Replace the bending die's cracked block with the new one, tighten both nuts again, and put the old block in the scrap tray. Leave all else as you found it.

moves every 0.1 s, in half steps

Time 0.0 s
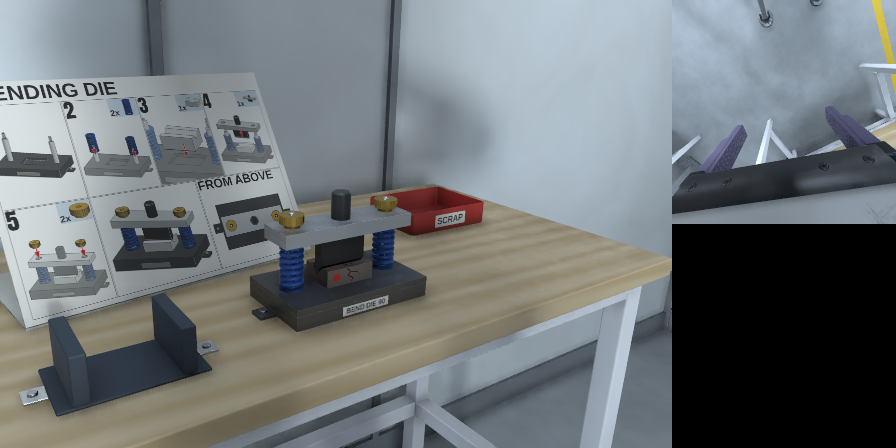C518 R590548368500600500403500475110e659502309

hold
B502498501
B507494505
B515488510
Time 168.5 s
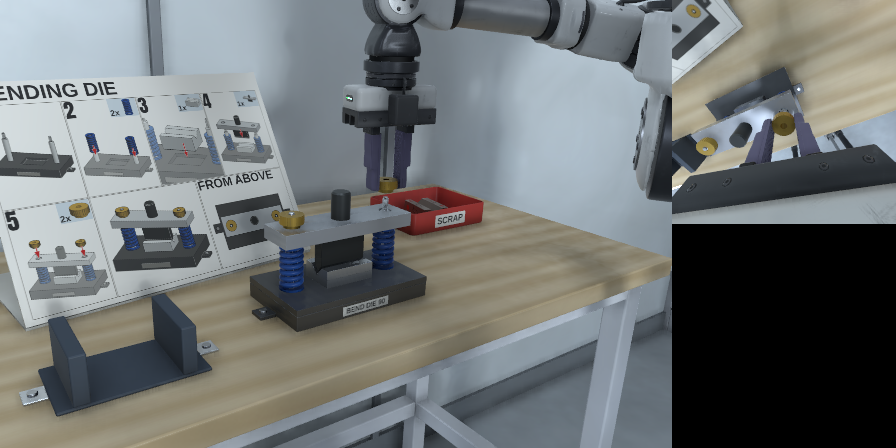C518 R519549447500600500591500540029e608501459

R500510498
R500508498500500502500
R500506500
R502506502
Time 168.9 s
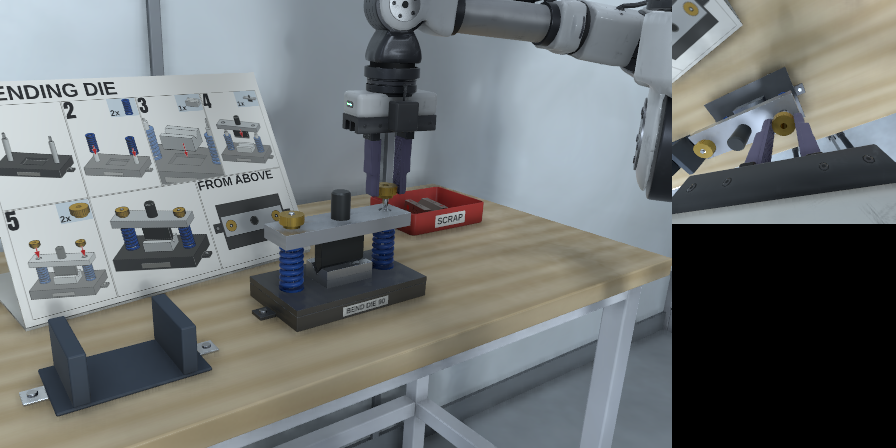C518 R519551446499600500591500540029e608502459

R500506500
R500508500
R500508500
R500510500
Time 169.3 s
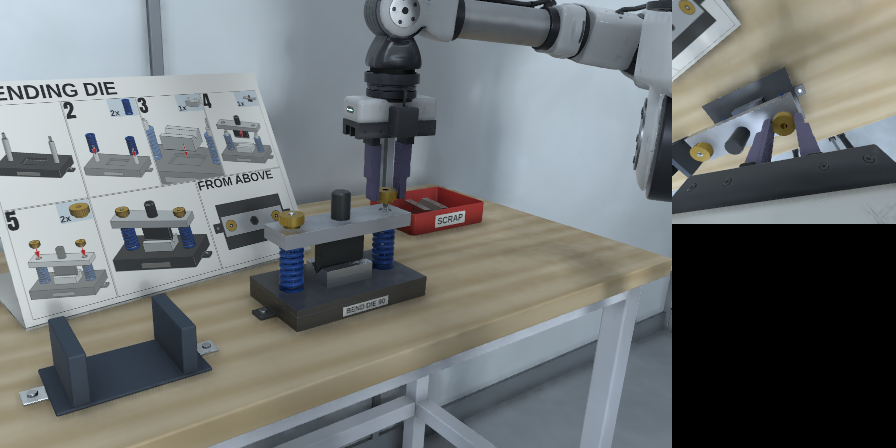C518 R519552446499600500591500540029e609503459

R500510500
R500510500
Re502498500
hold
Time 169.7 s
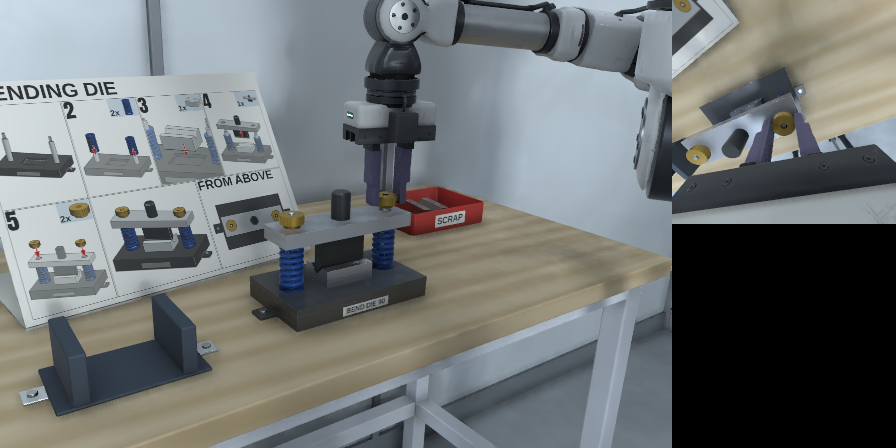C518 R519554446500600500591500540029e609504459

hold
hold
R500502500500542500500e503488497
R500502500500586500500
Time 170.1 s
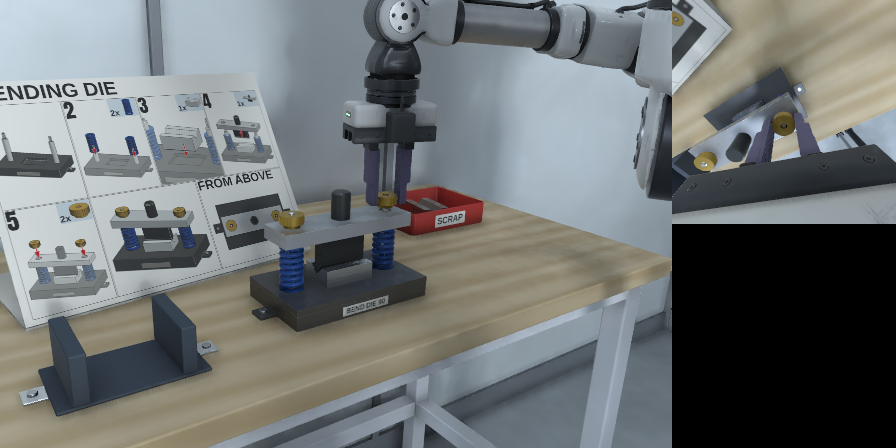C518 R519554446500600500598500521029e609502459

R500502500500606500500e502466491
R500502500500606500500
R500502500500606500500e504468491
R500502500500606500500e504464489
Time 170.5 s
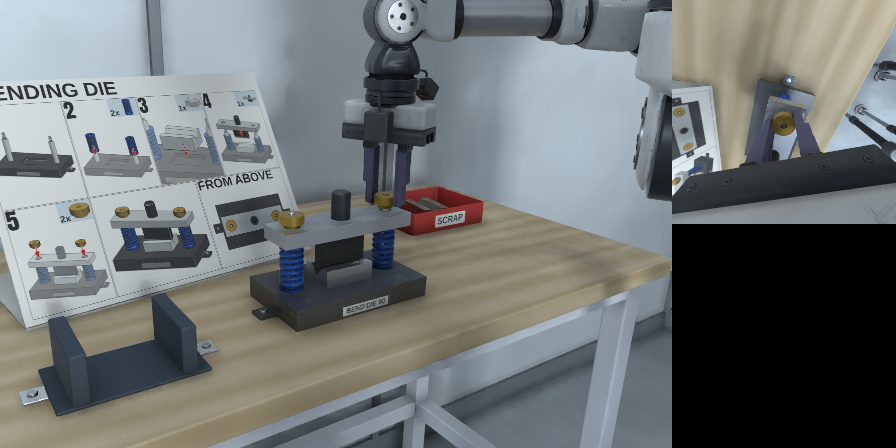C518 R519554446500600500585500447029e609496457

R500502500500606500500
R502502500500606500500
R502502500500606502500e503496497
R502502500500606500500
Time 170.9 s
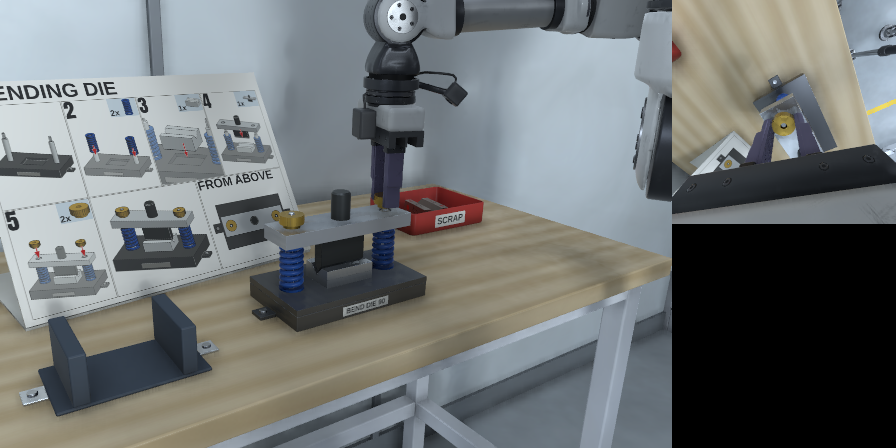C518 R519554446499600500523500403029e609491455

R502502500500606500500e500500500
R502502500500606500500e500504500
R502502500500606500500
R502502498500606500500e500504502
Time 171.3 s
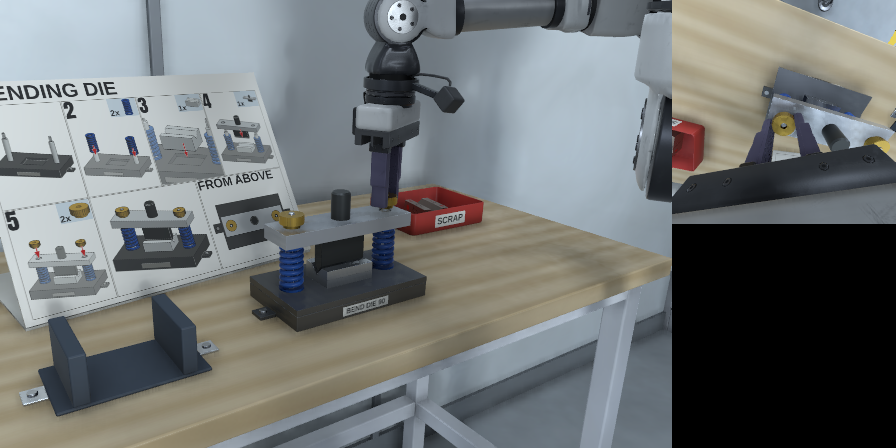C518 R519554447499600500448500414029e609490455

R502502498500606500500
R502502498498604500500e502494498
R502502498498606500500e502508502
R502502498498606500500
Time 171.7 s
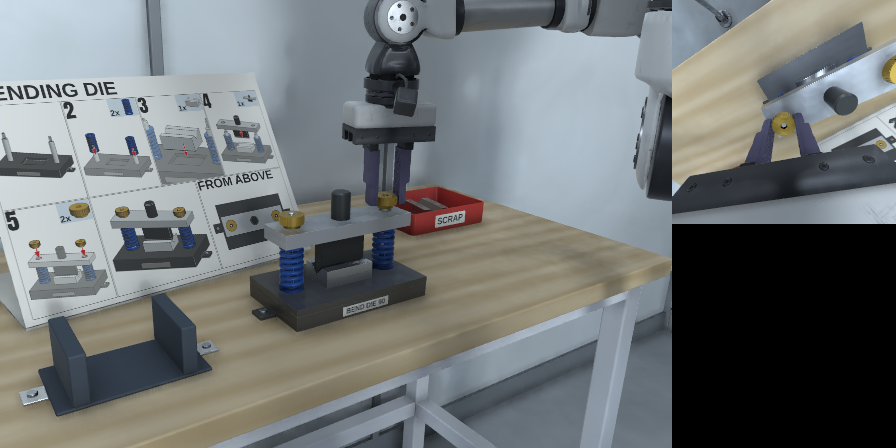C518 R519554447500600500403500475029e609490455

R502502498498606500500e500504500
R501502496500606500500e500504502
R499502496500606500500
R499502496498606502500e504506501
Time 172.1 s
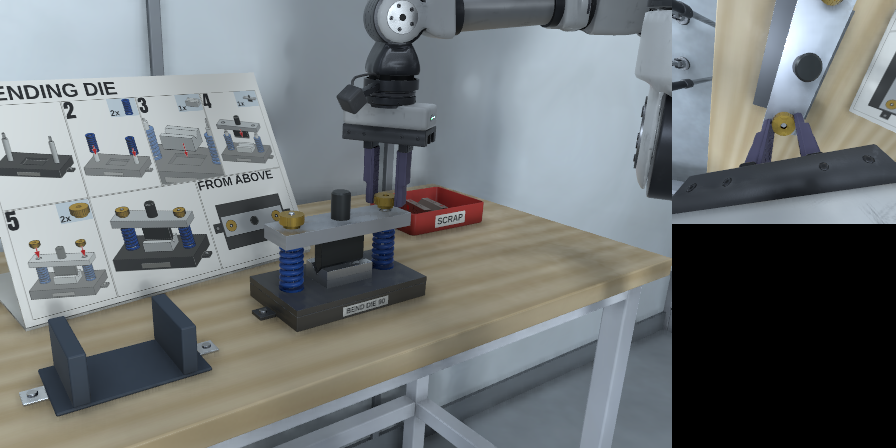C518 R519554447500600500413500550029e609489455

R500502498498606502500
R500502498500598500510
R500502498500562500509
hold
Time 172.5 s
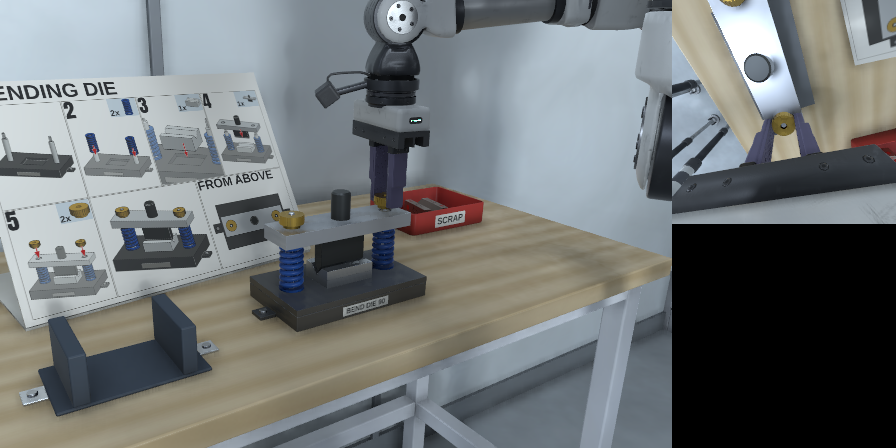C518 R519554447500600500454500589031e609488454

R500502498500504502500
hold
hold
R498500500500492500500
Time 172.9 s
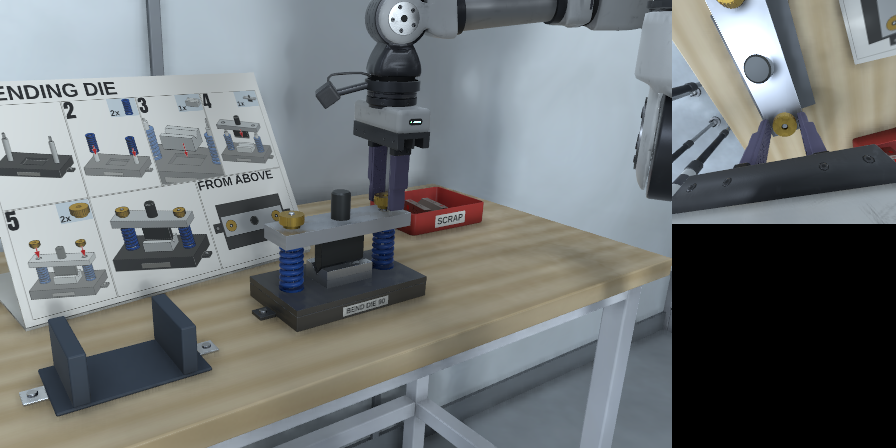C518 R519555446499600500454499589038e609488454

R498500500500454500500
R500500500500412500500
R500500500500390498500
R500500500500386498500e501536512
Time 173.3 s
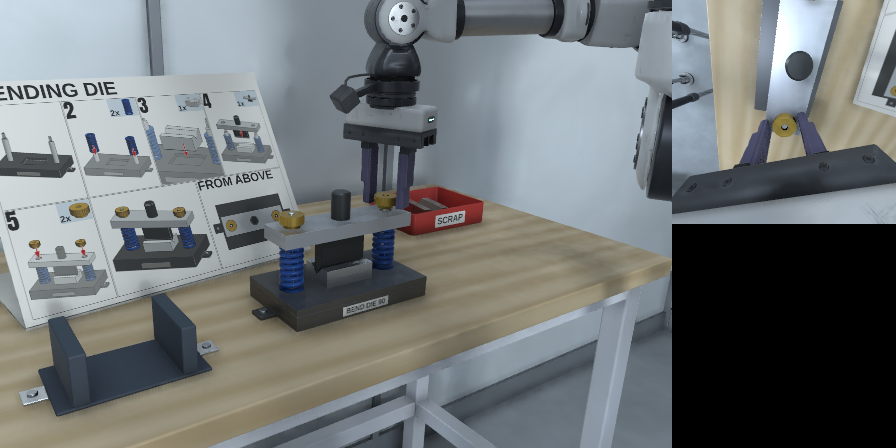C518 R519554446500600500410500544038e609494457

R500500500500388500500
R500500500500388500500
R500500500500386500500e498534509
R500500500500386500500
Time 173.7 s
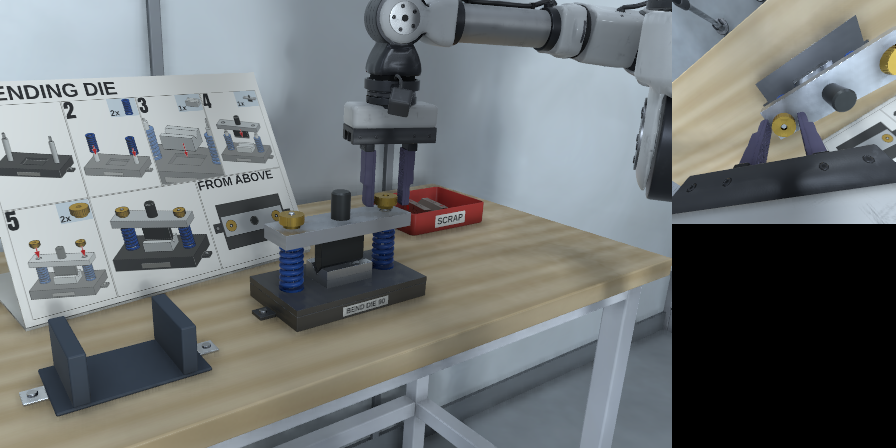C518 R519554446499600500407499464038e609502458

R500500498500388500500e497528507
R500500498500388500500
R500500500502386500500
R500502500502386500500e495526505
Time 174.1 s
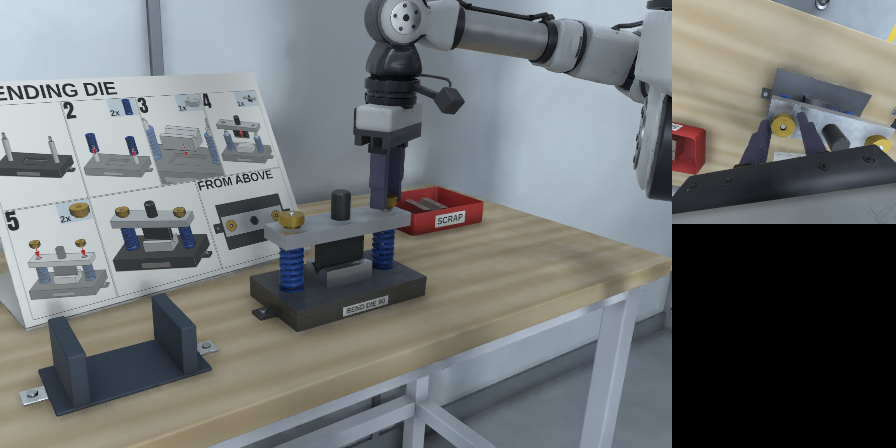C518 R519554446499600500454499411038e608509460

R500500500500388498500
R500500500500388498500e500492500
R500500500500386500500e502486498
R500500500502386500500
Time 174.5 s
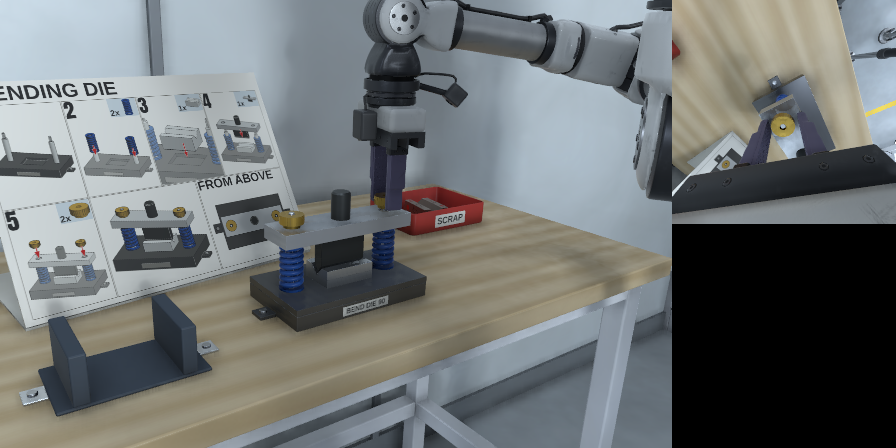C518 R519554446500600500544500410038e608509460

R500500500500386500500e498514502
R500500500500388500500e503486497
R500498500500388500500e502486498
R500498500500386500500
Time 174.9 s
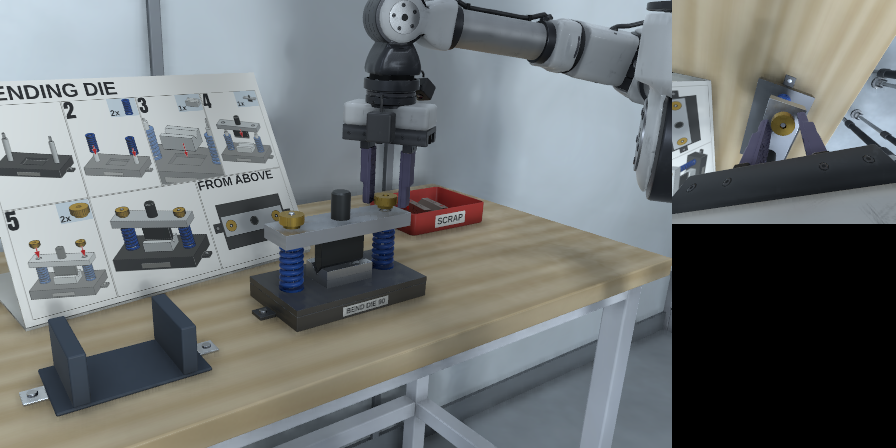C518 R519554446500600500596500471038e608509460

R500500500500386500500e498502500
R500502502500388500500e503484497
R500500500500388500500
R500500500500386500500e497518503
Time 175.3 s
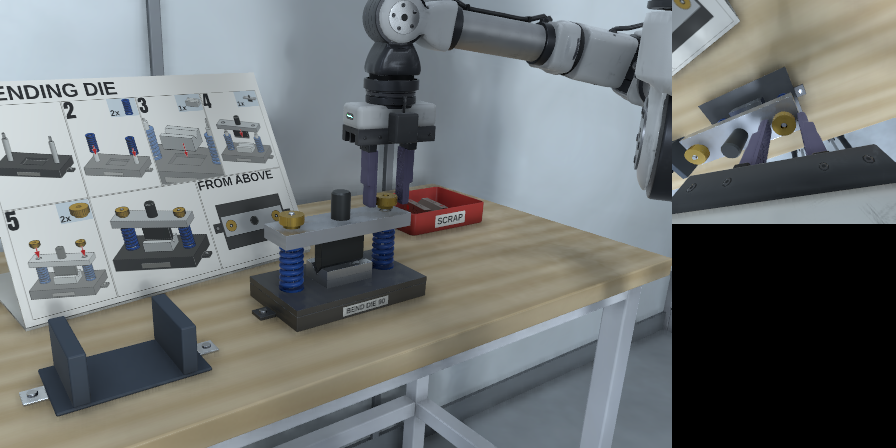C518 R519554446500600500586500551038e608510460

R500500500500386500500e504496499
R500500500500386500500e502486498
R500500500500388500500
R500500500500394500478e495522503
